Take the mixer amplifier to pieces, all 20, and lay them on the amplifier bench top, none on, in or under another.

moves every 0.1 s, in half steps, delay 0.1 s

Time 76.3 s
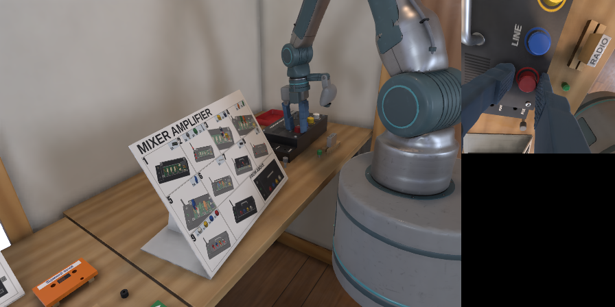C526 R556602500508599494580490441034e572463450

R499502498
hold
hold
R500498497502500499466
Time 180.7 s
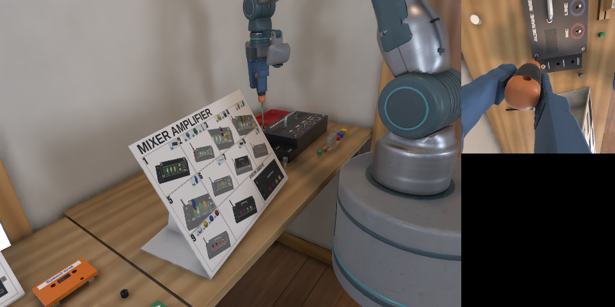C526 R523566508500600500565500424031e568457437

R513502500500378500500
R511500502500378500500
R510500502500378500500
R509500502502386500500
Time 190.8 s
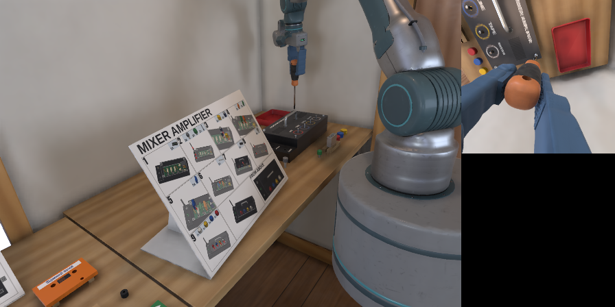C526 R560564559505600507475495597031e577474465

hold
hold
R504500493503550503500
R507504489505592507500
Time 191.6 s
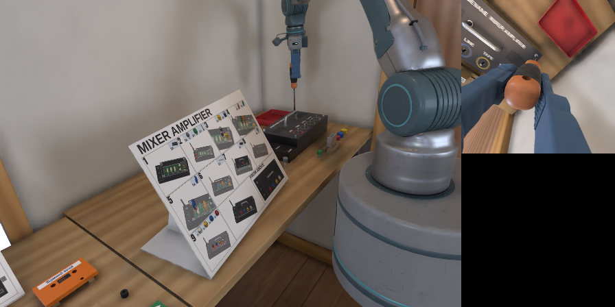C526 R560567558506600507507493599031e577474465

R490502503493382492500
R488504500493378493500
R489504496492378493500
R487504494493378493500
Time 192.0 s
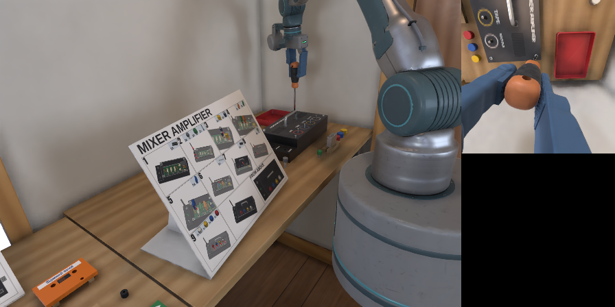C526 R558567559506600507428499569031e576475466

R489504491493378493500
R490504487491378493500
R493502485491380492500
R495502486491380491500
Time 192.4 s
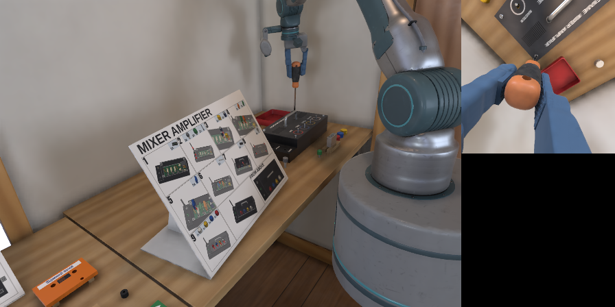C526 R556567558506600508401507487031e575474465

R498502486491378491500
R501502485490378492500
R506502484491380492500
R507502485490380490500
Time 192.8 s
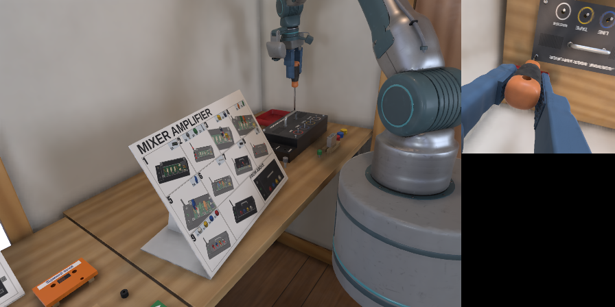C526 R556567556505600508449509415031e575472463

R511502487491380489500
R511502490492380490500
R513502491493380489500
R513502494493378489500
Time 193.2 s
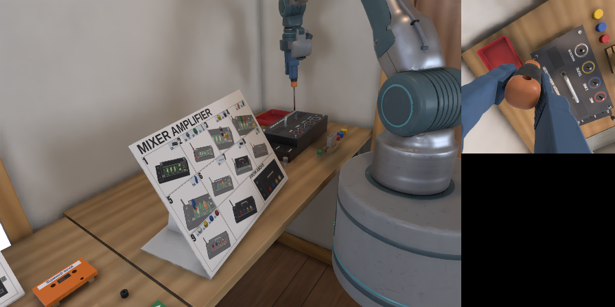C526 R557567554504600507535505406031e576471462

R512502496493378489500
R512502500493378488500
R510500502495378489500
R508498505494388490500
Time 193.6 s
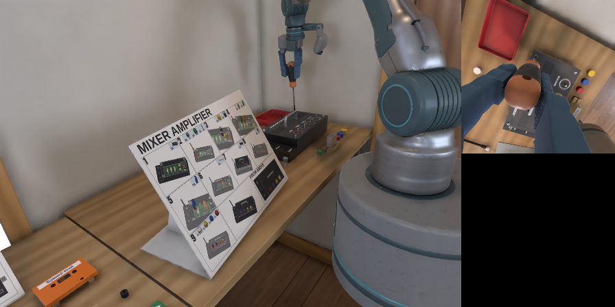C526 R560567555505600507595497469031e577471463

R505490503498430492500
R502480498500482498500
R498480494504544502500
R496488490506594506500
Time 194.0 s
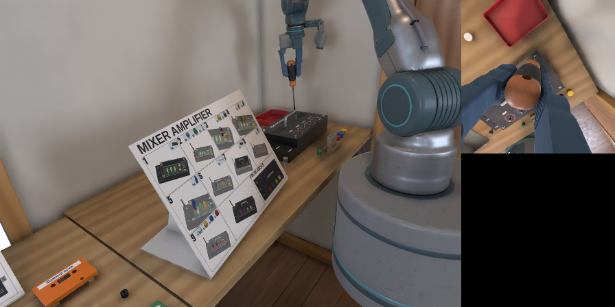C526 R560565555506600507599496485031e577471462

R491498491507616507500
R489498493507618508500
R488498493505618508500
R489498497507620510500
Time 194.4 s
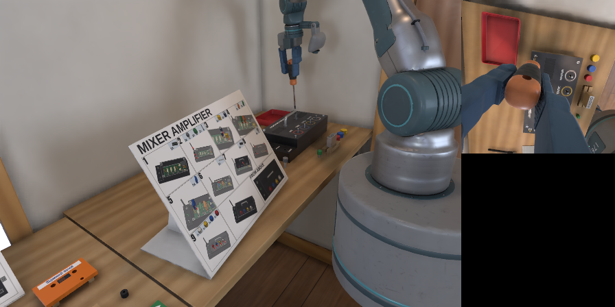C526 R558565554506600507552503415031e576471462

R490498501506620509500
R491496503506620508500
R493496505507618509500
R497496506507618509500
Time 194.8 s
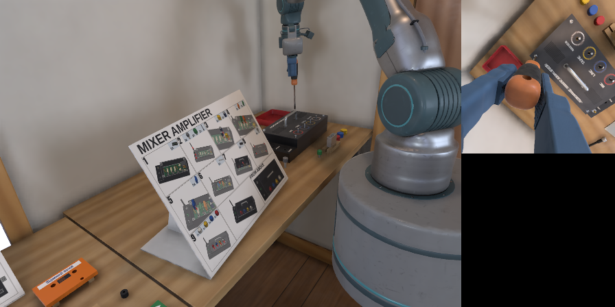C526 R556565555506600506466508406031e575472463

R500494506508620510500
R502494506508620509500
R502496507507620507500
R505498508506620509500
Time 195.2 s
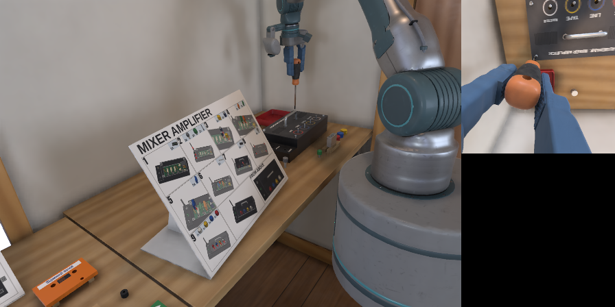C526 R556565557505600506405507469031e575473464

R506496506508618509500
R508494505507618509500
R508494503507620507500
R511496502507620508500
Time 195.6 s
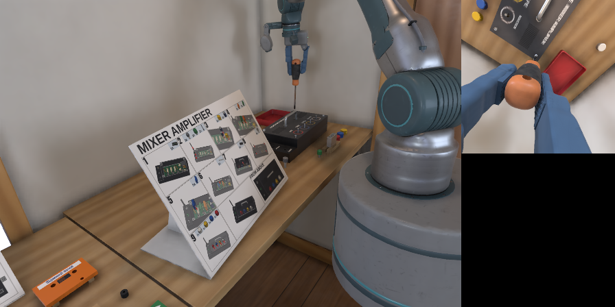C526 R557565559505600506416501554031e576474466

R511496498507620507500
R510494496507612507500
R506496494505570503500
R503496497502526501500
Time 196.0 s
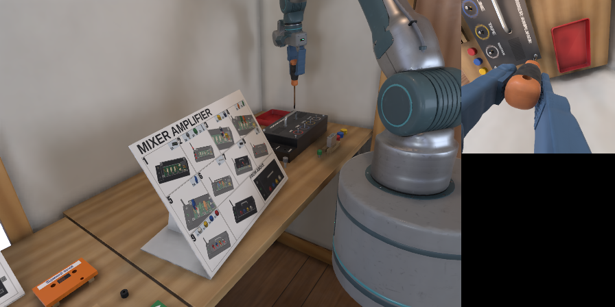C526 R559564559505600507475495597031e577474465

hold
hold
R504500493503550503500
R507504489505592507500
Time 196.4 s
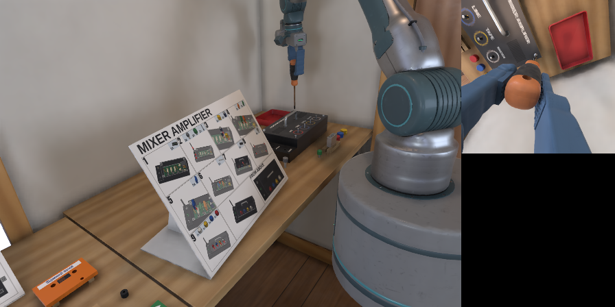C526 R559565559506600507491494599031e577474465

R507510493504568504500
R502514496502516500500
R496510499497454496500
R493504504494406493500
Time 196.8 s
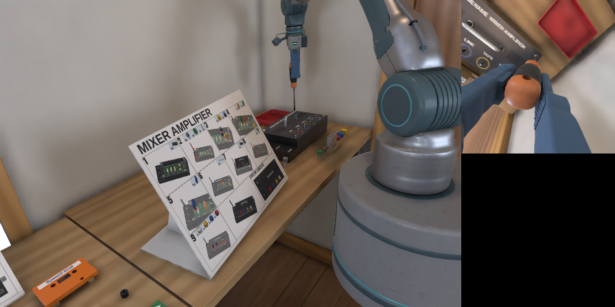C526 R560567559506600507507493599031e577474465

R490504503493384492500
R490502501493378493500
R489502496494378494500
R489502495493378493500
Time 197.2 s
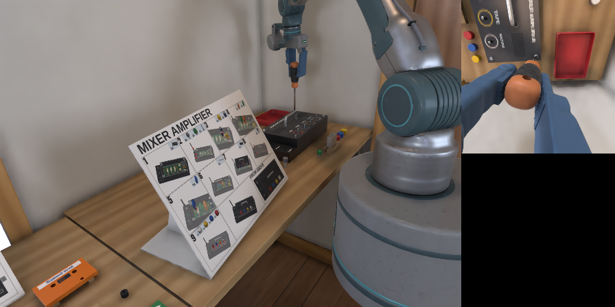C526 R558567559506600507428500569031e576475466

R489504491493378493500
R490504487493378492500
R493504485493378492500
R495502484491380493500
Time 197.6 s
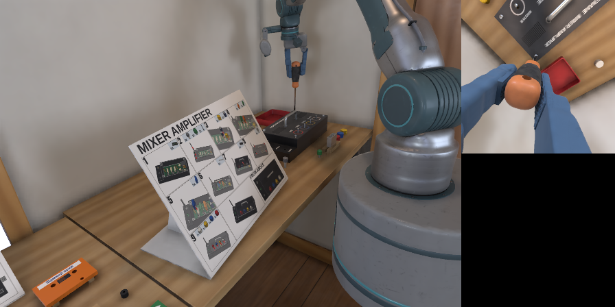C526 R556567558506599508401507487031e575474465

R498502484491380493500
R502502484490378492500
R505502484489378491500
R507502485490380490500
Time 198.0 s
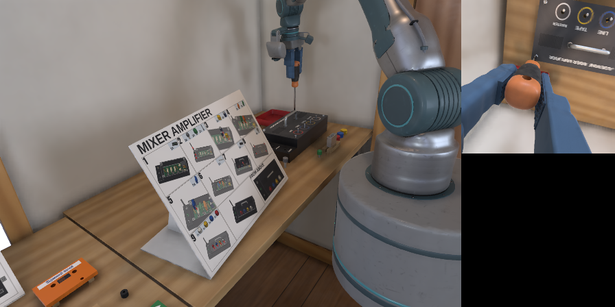C526 R556567556505600508449509414031e575472463

R511500487492380491500
R511500490491380490500
R511500493491380489500
R513500494493380489500
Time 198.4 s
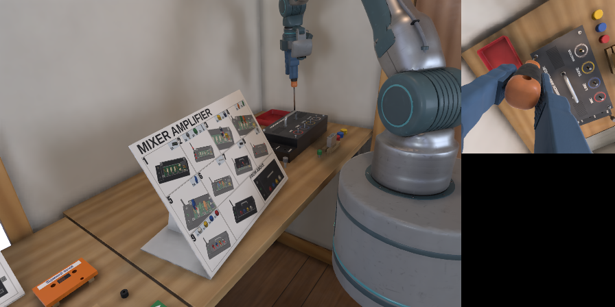C526 R557567554504600507535505406031e576471462

R514500497493378489500
R513500499493378488500
R510500502495380489500
R509500504496388489500
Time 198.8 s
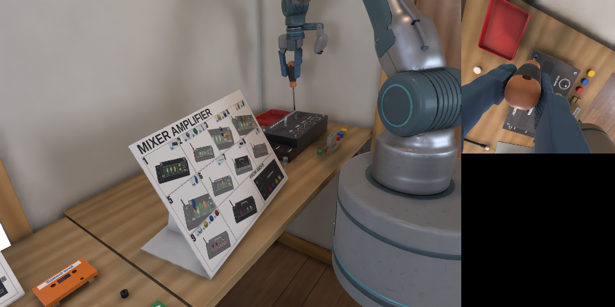C526 R560567555505600507595498469031e577471463

R507492502498428492500
R502482500500482496500
R498482494504546502500
R494490490506594506500
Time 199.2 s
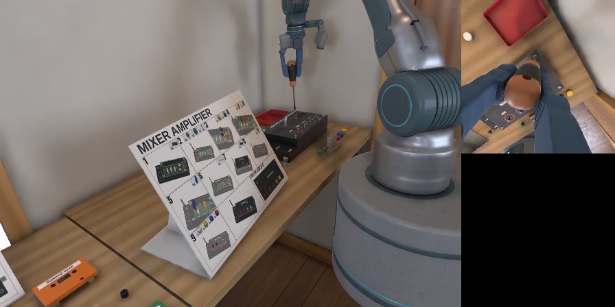C526 R560565555506600507599495485031e577471462

R491496491507616507500
R489496493507620508500
R490496495505620508500
R490496496507620510500
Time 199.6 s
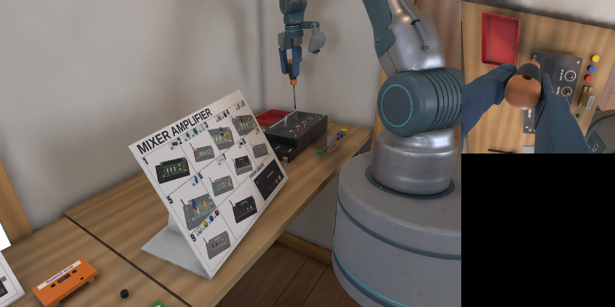C526 R558565554506600507552503414031e576471462

R488496500507618509500
R489496501508618509500
R492498503507620509500
R495496507507620509500
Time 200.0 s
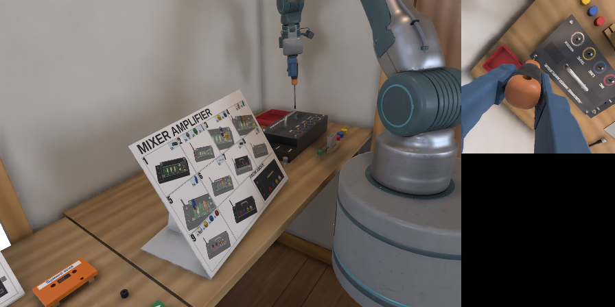C526 R556565555506600507466508406031e575472463

R496496508508618510500
R500496507508618509500
R503494508507620510500
R505496508506620509500
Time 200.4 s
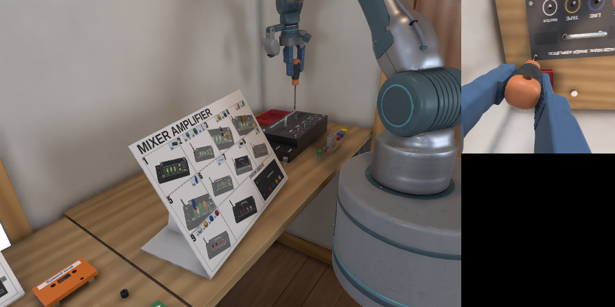C526 R555565557505600507405507468031e575473464

R506496506506620508500
R506496505507620507500
R508494503509620507500
R509496501509620507500
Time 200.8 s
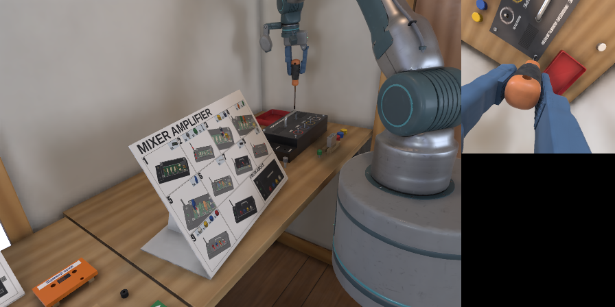C526 R557565559506600507416501555031e576474465

R512494500508620509500
R510496498506612508500
R507496497504570505500
hold
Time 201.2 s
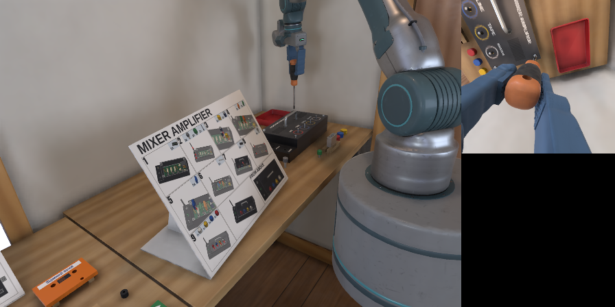C526 R559565559505600507476495597031e576474466

hold
R501496496500500500500
R501496496500510500500
R506500493503552503500
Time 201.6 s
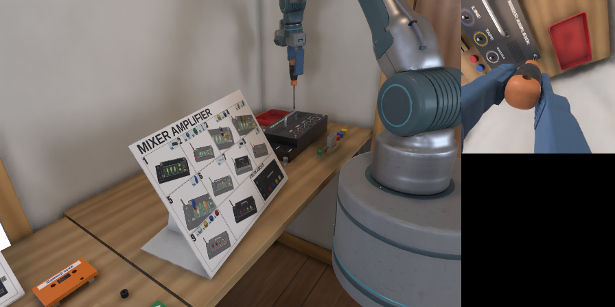C526 R559564559506600507480495598031e576474465

R510504492505586505500
R509508493504566504500
R504512496500516502500
R498510498497454497500
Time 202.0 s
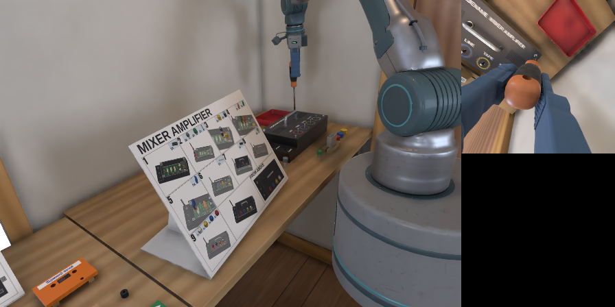C526 R560566559505600507520493598031e577474465

R492504502494406493500
R490504503493382492500
R490504501493378493500
R489504496494378493500
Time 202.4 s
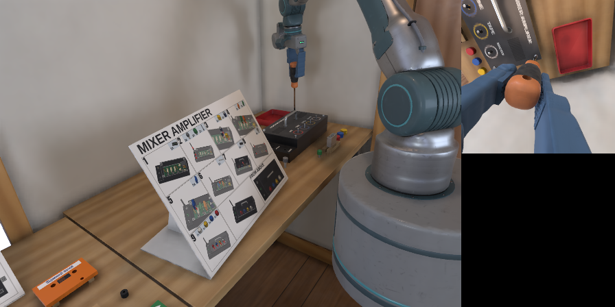C526 R558567560506600506445498584031e576475466

R489504495494378491500
R489504491493378493500
R489504490493378492500
R494504487493378492500
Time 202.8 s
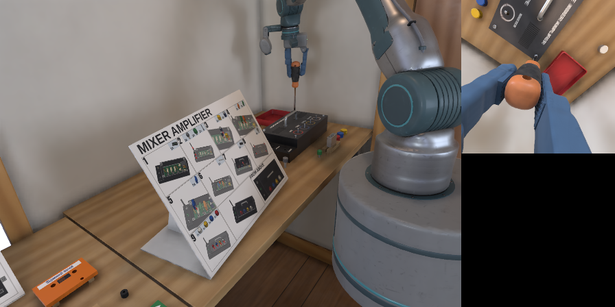C526 R556567559506600507401505509031e575474466

R495504486491378493500
R498504486491380493500
R501504485492380493500
R505504484491380492500
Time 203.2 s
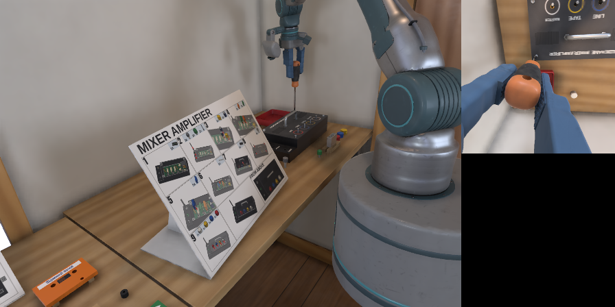C526 R555567556506600507431509428031e575473464

R506502486492378491500
R508502486492378491500
R509502489492380490500
R511502491493380491500
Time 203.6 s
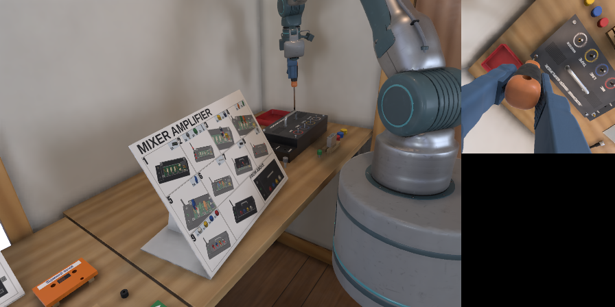C526 R557567554505600507513507401031e576471462

R513502494493378491500
R512502496493378491500
R512502500493378488500
R510500502495378489500
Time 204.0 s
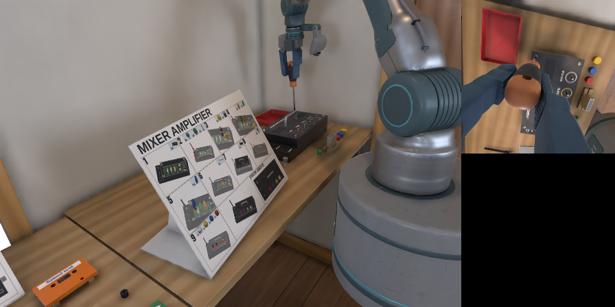C526 R559567554505600507586499449031e577471462

R509498504494386490500
R507490502496428495500
R502482498500482498500
R498480492504546502500
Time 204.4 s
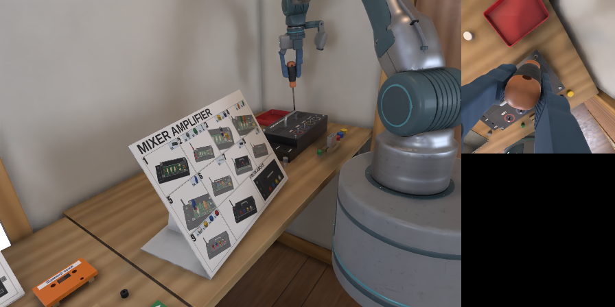C526 R560566555505600506600495498031e577471463

R492490490506594504500
R491498493507616507500
R489498493507618508500
R488496496507618510500
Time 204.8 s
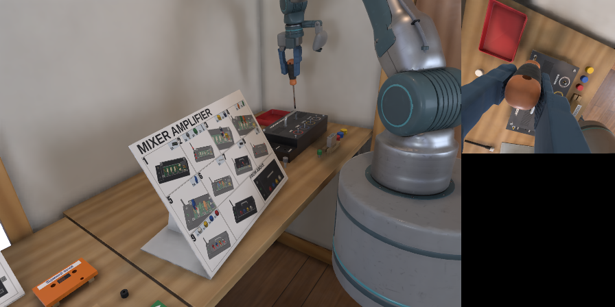C526 R558565554506600507570501428031e576471462

R489496497507620510500
R488496500506620509500
R491496501506620508500
R494496503507620509500
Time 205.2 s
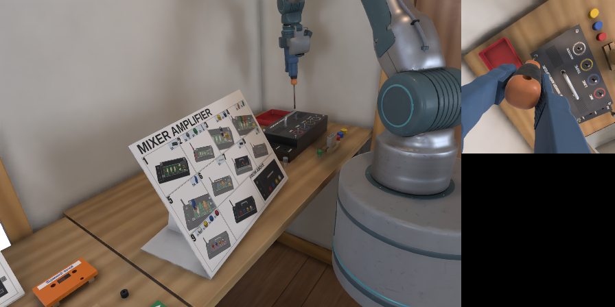C526 R556565555506600506487507401031e575471462

R497498506507618509500
R496496508508618510500
R498496508508620509500
R503496508507620507500
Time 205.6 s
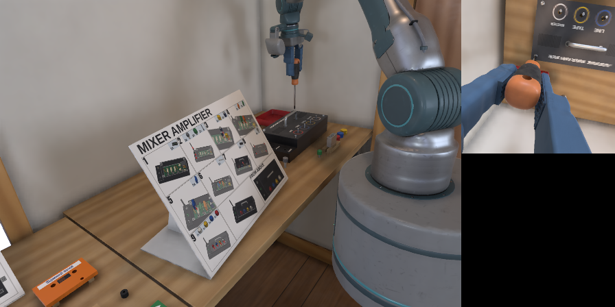C526 R555565557505600507415508448031e575473464

R505496508506618509500
R506496508508620509500
R508494505507620509500
R510496503507620507500
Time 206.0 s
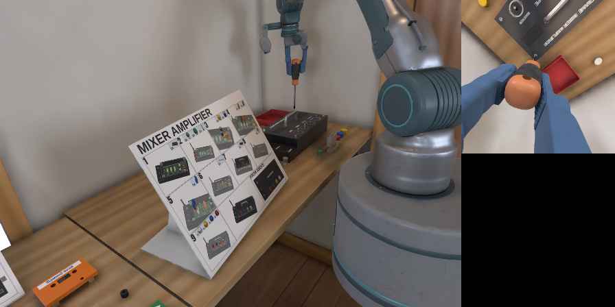C526 R556565559505600506406503534031e575474466

R511496500509620507500
R511496498507620507500
R510494496507612507500
R507496497504570505500
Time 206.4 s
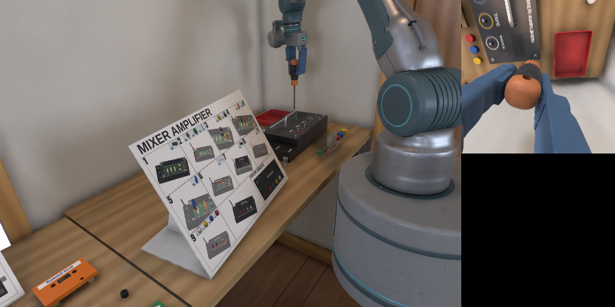C526 R559564559505600507467496594031e576474466

R503496497
R501496496500504500500
hold
hold
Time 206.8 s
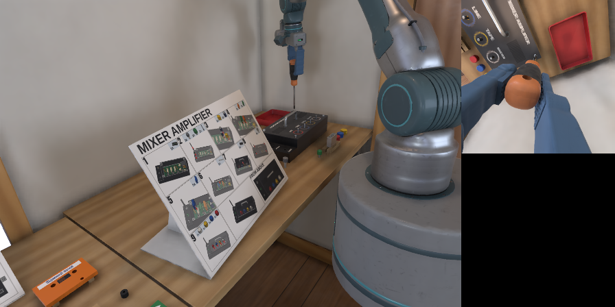C526 R559564559505600506477495597031e576474466

R500496498
hold
R503498495502528502500
R506500491505574505500
R507504491505580505500
R504512494502544502500
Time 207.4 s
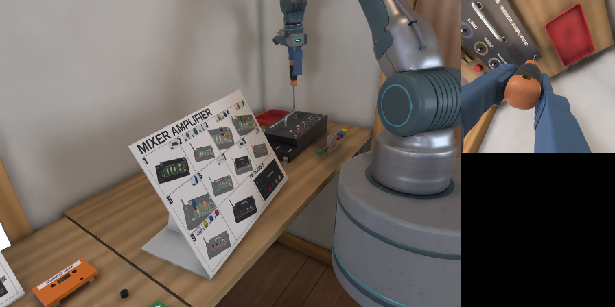C526 R560565559505600507511493599031e577473465

R500512498500486498500
R494506501497426495500
R492502501495390493500
R490500502492380492500
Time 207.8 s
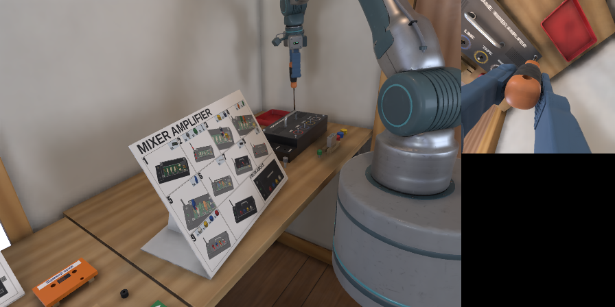C526 R559566559506600507487494599031e576474466

R488500499494378492500
R489500495493378492500
R491500492494378492500
R493502490492378493500
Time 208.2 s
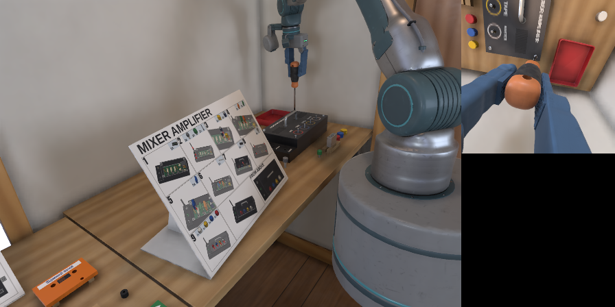C526 R557567559506600507414502551031e575475466

R492502488492380493500
R493502487492380491500
R496502486492378492500
R500502484492378492500
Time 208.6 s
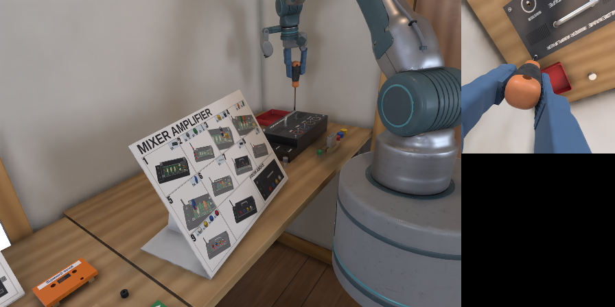C526 R555567557506600507407508465031e575473465

R504500484492380494500
R504500485491380492500
R508500487491380492500
R508500488491380491500
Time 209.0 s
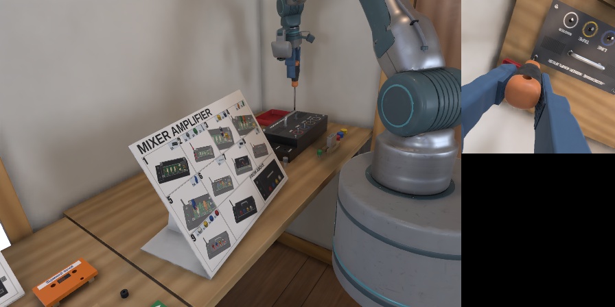C526 R556567555505600507469509405031e576472463

R510502490492380491500
R512502492492380490500
R512502495492380490500
R512500499492378489500
